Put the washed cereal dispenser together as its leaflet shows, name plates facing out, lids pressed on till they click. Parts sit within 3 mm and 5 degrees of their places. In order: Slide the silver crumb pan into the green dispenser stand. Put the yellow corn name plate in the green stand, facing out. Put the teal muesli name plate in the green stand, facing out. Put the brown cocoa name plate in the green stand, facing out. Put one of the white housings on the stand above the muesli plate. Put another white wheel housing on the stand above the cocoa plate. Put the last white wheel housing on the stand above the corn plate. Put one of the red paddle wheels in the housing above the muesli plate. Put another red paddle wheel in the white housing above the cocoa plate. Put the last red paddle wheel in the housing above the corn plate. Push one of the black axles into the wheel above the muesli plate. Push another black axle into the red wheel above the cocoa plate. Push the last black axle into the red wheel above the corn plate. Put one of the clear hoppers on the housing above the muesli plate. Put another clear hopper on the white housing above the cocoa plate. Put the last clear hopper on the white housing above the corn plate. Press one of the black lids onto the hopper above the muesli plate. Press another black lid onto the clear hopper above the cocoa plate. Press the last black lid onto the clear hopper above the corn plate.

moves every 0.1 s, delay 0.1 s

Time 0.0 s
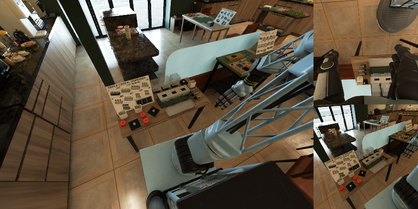C553 R636647367500600500404500471152t500408676i530590678m500590678r470590678e585508289

hold
R494499505
R484497512500499500500
R472494521
R463493529500498500500
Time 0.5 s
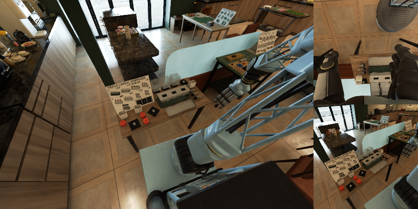C553 R631646370500600500404500470152t500408676i530590678m500590678r470590678e584507290

R460494531500498500500
R464497528500498500500
R472499521
R481501515
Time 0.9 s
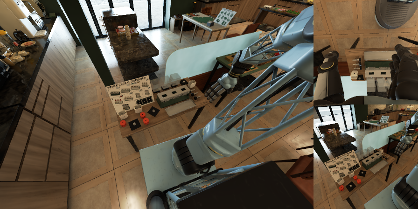C553 R616644382500600499405500468152t500408676i530590678m500590678r470590678e580506295

R484502513501499501500
R483503513
R475506519500498500500
R466510526500498500500
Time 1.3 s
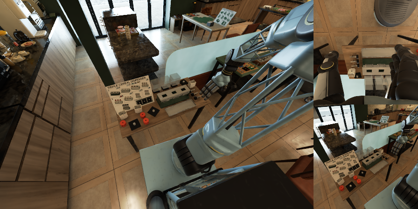C553 R609645388500600500406500467152t500408676i530590678m500590678r470590678e580507299

R460514532500498500500
R458518533500498500500e509511528
R458521533501498500500
R460525531501498500500
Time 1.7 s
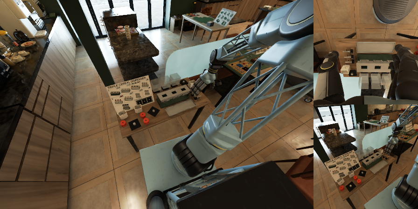C553 R592651401500600499407500464152t500408676i530590678m500590678r470590678e582510309

R464524527501498500500
R470521522
R479515516501499501500
R486510510
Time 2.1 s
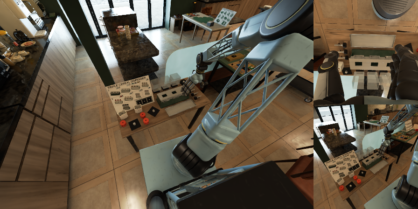C553 R578661412500600500407500462152t500408676i530590678m500590678r470590678e584516323

R493506505500499500500
hold
hold
hold
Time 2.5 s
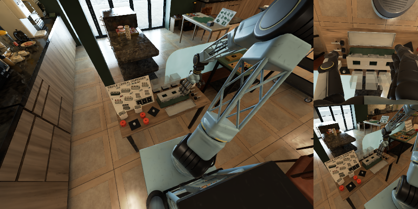C553 R575663414500600500408500461152t500408676i530590678m500590678r470590678e584518327

hold
hold
hold
R498501499500504500500t500502500i500498500m500498500r500498500
R495503498500509500500t500505500i500495500m500495500r500495500
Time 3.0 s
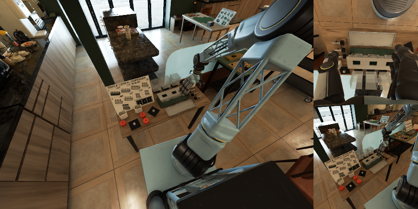C553 R575663414500600500408500462152t500408676i530590678m500590678r470590678e584518327

R492505497500513500500t500508500i500492500m500492500r500492500
R491506497500516501500t500510500i500490500m500490500r500490500
R490507496500518501500t500510499i500490499m500490499r500490499
R490507496500519500500t500509499i500490499m500490499r500490499
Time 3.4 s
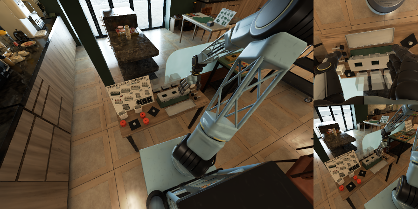C553 R572665413499600500402499482139t500418677i530579679m500579679r470579679e581518328

R489507496500519500500t500507500i500490500m500490500r500490500
R489507495500519501500t500506500i500490500m500490500r500490500
R491508495500519501500t500506500i500489500m500489500r500489500
R490508496500519500500t500507500i500488500m500488500r500488500
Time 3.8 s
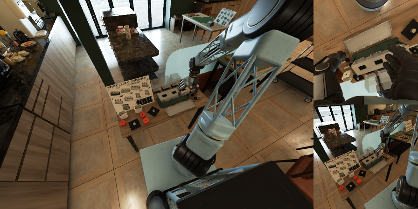C553 R568668411499600500401499510118t500426676i530567678m500567678r470567678e576517330

R489508496500519500500t500508499i500488500m500488500r500488500
R490508496500518500500t500509499i500488500m500488500r500488500
R490508495500518500500t500509500i500489500m500489500r500489500
R490509496501519501500t500509500i500489500m500489500r500489500
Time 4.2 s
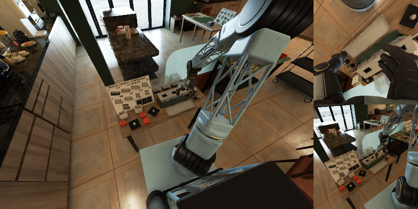C553 R564672409499600500407499537094t500435676i530552678m500552678r470552678e572517332

R490510495501519501500t500510500i500489500m500489500r500489500
R490510495500519500500t500511500i500488500m500488500r500488500
R489510496500519500500t500511500i500488500m500488500r500488500
R489511496500519500500t500511500i500488500m500488500r500488500
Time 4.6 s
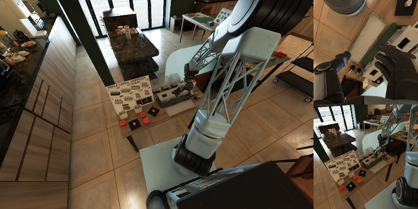C553 R559676407499600501421498562070t500446676i530539678m500539678r470539678e567517334

R490511495500518500500t500511500i500488500m500488500r500488500
R490511496501518500500t500512500i500488500m500488500r500488500
R490511496501519500500t500512500i500488500m500488500r500488500
R490511495500519501500t500512500i500495500m500495500r500495500
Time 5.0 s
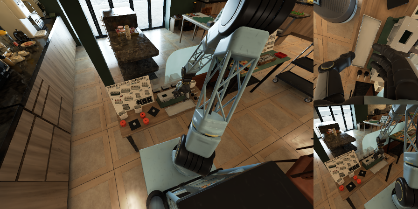C553 R555681406499600502441498581043t500458676i530525678m500525678r470525678e562517337

R489511495500519501500t500512500i500495500m500495500r500495500
R489511496500519500500t500512500i500498500m500498500r500498500
R489512495500519500500t500512500
R490513495501518500500t500505498i500496499m500496499r500496499
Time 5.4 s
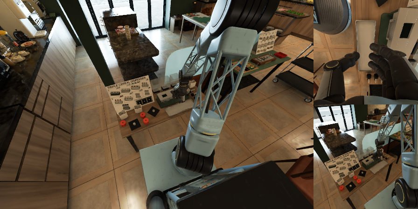C553 R550686404499600502467498594024t500472676i530519678m500519678r470519678e556518341

R491513495501518500500t500501500i500499500m500499500r500499500
R490513496500519500500t500502500
R489513496500519500500t500504500i500499500m500499500r500499500
R489514495500519500500t500511496i500495498m500495498r500495498
